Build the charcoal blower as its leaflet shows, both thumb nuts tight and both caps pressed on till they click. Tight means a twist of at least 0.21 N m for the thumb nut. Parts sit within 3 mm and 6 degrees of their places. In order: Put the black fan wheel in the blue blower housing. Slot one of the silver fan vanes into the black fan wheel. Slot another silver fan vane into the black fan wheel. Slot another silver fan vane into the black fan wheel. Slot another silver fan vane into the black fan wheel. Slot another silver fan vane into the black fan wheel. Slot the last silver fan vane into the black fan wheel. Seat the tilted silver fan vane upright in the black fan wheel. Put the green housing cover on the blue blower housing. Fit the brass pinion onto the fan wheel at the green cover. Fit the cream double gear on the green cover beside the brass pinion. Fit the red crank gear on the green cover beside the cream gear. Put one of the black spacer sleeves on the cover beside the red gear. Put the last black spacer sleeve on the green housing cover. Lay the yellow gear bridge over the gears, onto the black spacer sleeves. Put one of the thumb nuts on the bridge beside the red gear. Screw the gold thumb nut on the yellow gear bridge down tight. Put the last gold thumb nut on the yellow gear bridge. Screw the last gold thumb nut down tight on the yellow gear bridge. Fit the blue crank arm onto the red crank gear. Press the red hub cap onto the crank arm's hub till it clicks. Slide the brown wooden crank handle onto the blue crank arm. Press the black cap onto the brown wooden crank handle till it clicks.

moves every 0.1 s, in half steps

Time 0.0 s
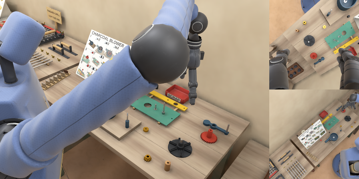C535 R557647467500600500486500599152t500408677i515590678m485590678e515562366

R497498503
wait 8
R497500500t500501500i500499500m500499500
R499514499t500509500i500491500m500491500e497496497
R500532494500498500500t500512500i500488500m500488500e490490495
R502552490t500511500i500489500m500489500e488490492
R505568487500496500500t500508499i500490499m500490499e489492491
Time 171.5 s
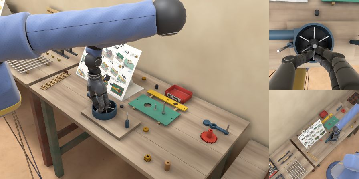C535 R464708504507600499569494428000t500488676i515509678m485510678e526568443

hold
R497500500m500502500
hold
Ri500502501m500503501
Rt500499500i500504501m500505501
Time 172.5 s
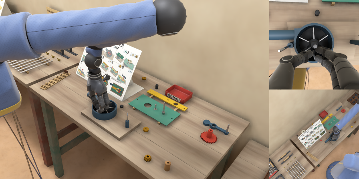C535 R464708505507600499569494428007t500485675i515514678m485513677e526567443

Ri500501501m500504502
hold
Ri500500501
hold
hold
R497496500i500499500
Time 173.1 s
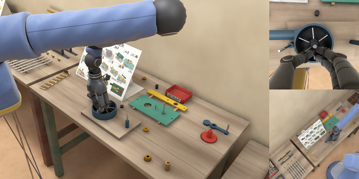C535 R464707505507600499569494428006t500486676i515514678m485514678e526567443

R496492501
R494488500
R494486500
R496484501m500500499
R497480500i500501499m500499499
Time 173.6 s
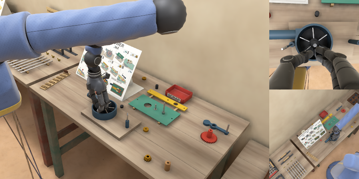C535 R464705505507600499569494428007t500486676i515514678m485517679e526566443

R497476500t500499501i500501500m500498499
R497474500i500501500
R496476501t500499501
R497478503e497482494
R497484503e497486497
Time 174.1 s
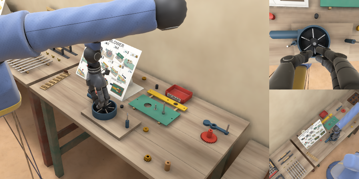C535 R464699505507600499569494428008t500484677i515514678m485515678e525561441

R497490503e499494493
hold
hold
hold
hold
hold
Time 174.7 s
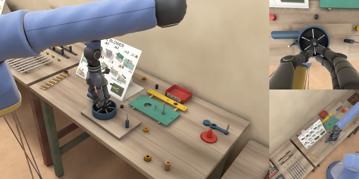C535 R464698505507600499569494428008t500484677i515514678m485515678e525560442

R497498503499508501500t500501500i500499500m500498500
R497498503500516503500
R497498506500524506500m500499500
R495496507500528508500
R494496508500532508500
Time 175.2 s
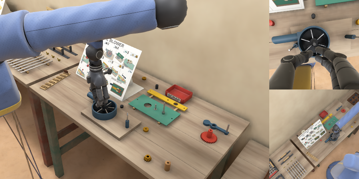C535 R464698506504600498560496420006t500485677i515514678m485514678e525561439

R495498510500536508500
R497498508500536508500
R497496508500536508500e503508470
R497496508500536508500e503506470
R495496510500536508500e504510469
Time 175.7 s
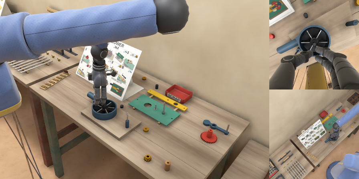C535 R463698508495600497532499405006t500485677i515514678m485514678e526563435

R495496510501536510500e504516466
R495498507501536510500e504518463
R497500506500534508500e504518463
R497502506500534508500e503520465
R495506507500528508500e504520472
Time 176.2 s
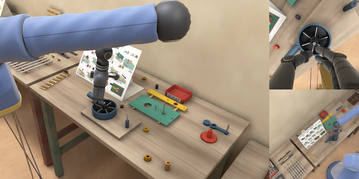C535 R462699510486599501496500400006t500485677i515514678m485514678e527567428

R495508507500520506500
R496516504500510503500
R497518503
R497516500
R497510500
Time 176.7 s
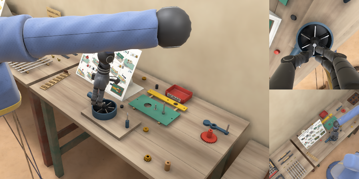C535 R462703511483598502487499401006t500485677i515514678m485514678e527570427

R497504500
hold
hold
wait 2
R497498503
R497500503
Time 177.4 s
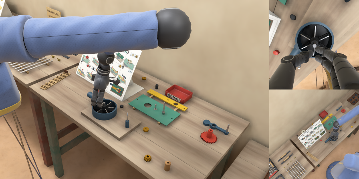C535 R462704511483598502487500401006t500485677i515514678m485514678e527571427

R496502501
R497504500
R497504500
R497504500
R496504501
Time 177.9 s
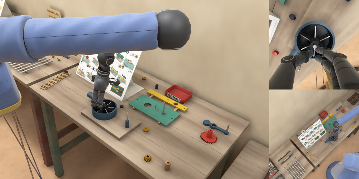C535 R462705511483598502487500401006t500485677i515514678m485514678e527572428

R496504501
R497504500
R497502500
R497502500
R497502500
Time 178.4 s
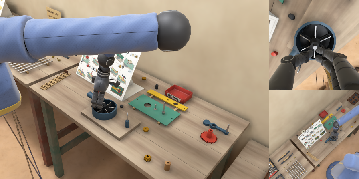C535 R462707511483598502487500401006t500485677i515513678m485514678e528573428

R497502500
hold
hold
hold
Rt500505500i500495500m500496500
R496498498
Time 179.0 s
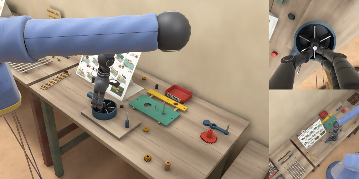C535 R462707511483598502487500401004t500486677i515513678m485513678e528574428

Rt500505500i500499500m500496500
Rt500502499i500499499m500499500
Rt500504497i500497498m500498498
Rt500507496i500494497m500495497
R497500500
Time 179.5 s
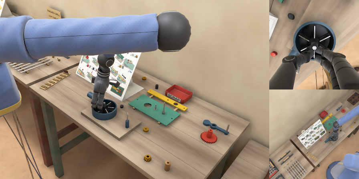C535 R462707511483598502487500401000t500489676i515511678m485511678e528574428

Rt500504498i500496498m500497499
Ri500496499m500497499
Rt500505498m500496499
R497500500t500506498i500495499
Ri500494498m500495499
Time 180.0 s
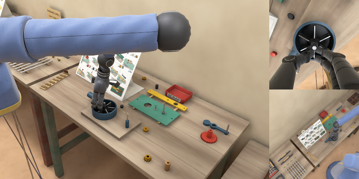C535 R462707511483598502487500401000t500489676i515511678m485511677e528574428

hold
Rt500507497i500495498
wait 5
R499498501
R499496501
R497494500
R497492500
R497490500t500504498i500496498m500497498
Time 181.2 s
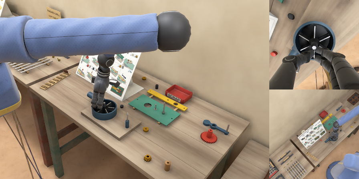C535 R462706511483598502487500401000t500489676i515510678m485511678e528573428

R497488500
R497486500
R497486500i500497499
R497484500
R499484501e499488490
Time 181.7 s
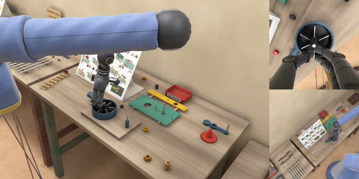C535 R462703511483598502487500401000t500489676i515510678m485511677e527572427

R499482501e498486491
R499482501e499488490
R497480500
R497482500
R497484500
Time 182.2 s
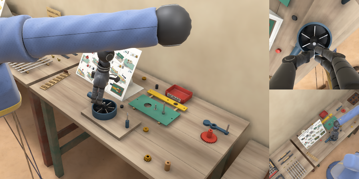C535 R462700511483598502487500401000t500489676i515510678m485511677e527568426

R496488501
R496492501
hold
hold
hold
hold
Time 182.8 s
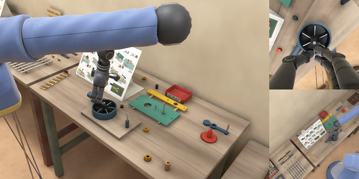C535 R462698511483598502487500401000t500489676i515510678m485511677e527567426

R497496500499508499500
R497496500499516499500
R494494500499524499500
R494494500497532497500
R494492500496536496500e500498497
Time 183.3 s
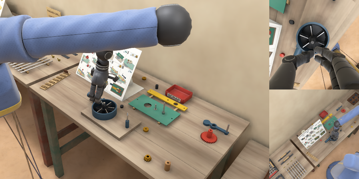C535 R462697511485599503467498405000t500489676i515510678m485511677e527568425

R493494501496538496500i500496498m500496499e500496500
R493492501496538496500t500505498i500495498m500495499e500498500
R492492500497538497500t500506498e500500497
R494492500497538497500m500495498
R494494500494538497500i500495498m500495498
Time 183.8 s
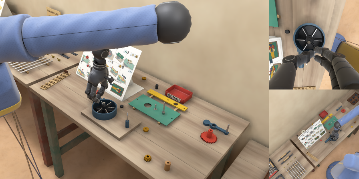C535 R461696511489599505439497420000t500489676i515510678m485511678e527566427

R493494501494538497500
R493494501496538496500
R493494498497538497500e498496504
R493494498497540497500
R494492500496540496500
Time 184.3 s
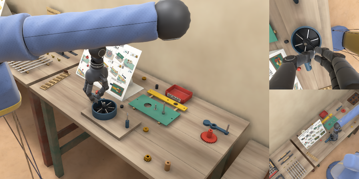C535 R460695511494600505413497450000t500489676i515510678m485511678e526565430

R493494501494538497500
R494494503494538497500
R496496501496538496500
R496494498496538496500e499494511
R494494500497538497500e498494510
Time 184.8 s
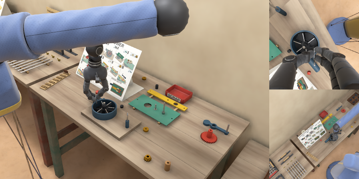C535 R459694511498600502401498483000t500489676i515510678m485511678e526564436

R496496501497538497500e498496510
R496498501496538498500e498500510
R496496501496538498500e500500506
R497494500497538500500e500502497
R497496500497538503500e503506489
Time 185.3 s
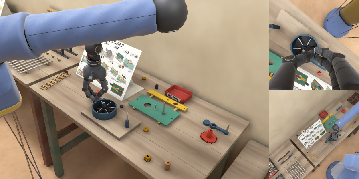C535 R459694511499600500402499518000t500489676i515510678m485511678e525563439

R497498500497538506500e504508480
R500498500498538507500e503510473
R500498500500538506500m500494497
R500496500500538506500t500505498i500496499m500495498
R499500501498538507500t500506498m500494498
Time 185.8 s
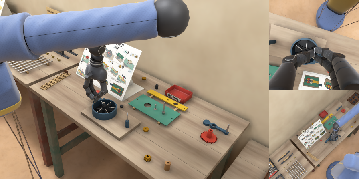C535 R460694511493600500414494551000t500489676i515510678m485510677e526565434

R499498501498538507500t500507497i500495498
R499498501497538506500i500494498
R500500500498538504500e503508473
R500500500500538506500e502510466
R501500499500538506500e502512463
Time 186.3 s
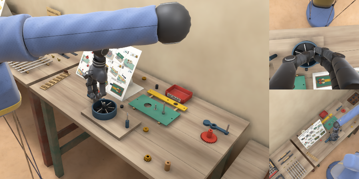C535 R460694511488599502438491578000t500489676i515510678m485510678e527568429

R501500499498538507500
R500500500498538507500
R500502500498538507500
R500502500500538506500
R500500500500538506500
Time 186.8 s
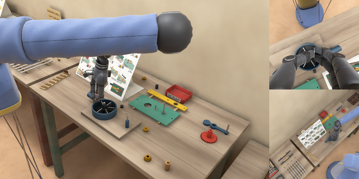C535 R461695511483598505469489595000t500489676i515510678m485510678e527572421

R499500499500538506500e497510467
R499500499497538506500
R497500500497538506500
R499502499500538506500
R499508499500534506500
